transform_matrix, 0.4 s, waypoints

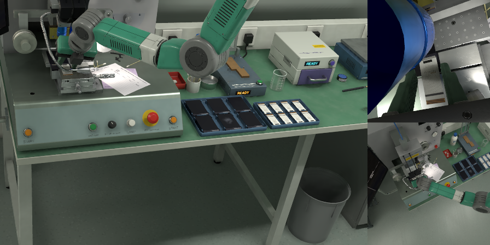R 421 360 82, 55 16 -82, 1 -98 -18, 35. Camera -1091 652 951, 75 -35 -56, -33 -93 14
matrix: 0.838 0.007 0.546 0.421 -0.094 -0.983 0.157 0.360 0.538 -0.183 -0.823 0.082; gripper: 0.035

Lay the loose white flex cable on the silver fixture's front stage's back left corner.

matrix: 0.820 0.032 0.571 0.411 -0.057 -0.989 0.138 0.350 0.569 -0.146 -0.809 0.097
